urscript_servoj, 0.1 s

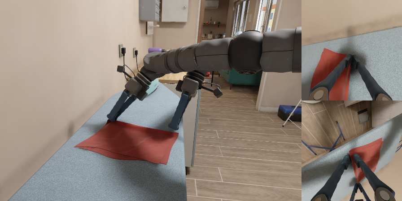R joints 76 27 -86 101 -134 73 -121, 567 32 911, 29 41 -87, -1 91 42, 14. L joints 85 -14 -115 25 -136 79 -157, 797 34 912, 55 35 -75, 0 -91 -42, 1. Camera 479 666 1223, 25 -91 -33, -96 -27 2
servoj([1.3188, 0.4712, -1.4965, 1.7609, -2.3354, 1.2705, -2.1071]) # right
rq_move(227) # right
servoj([1.4813, -0.2483, -2.0012, 0.4415, -2.3658, 1.3743, -2.7437]) # left
rq_move(253) # left

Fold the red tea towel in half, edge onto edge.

servoj([1.3168, 0.4918, -1.4957, 1.7723, -2.3282, 1.2659, -2.1161]) # right
rq_move(203) # right
servoj([1.4647, -0.2886, -2.0021, 0.3744, -2.3635, 1.3672, -2.7661]) # left
rq_move(208) # left
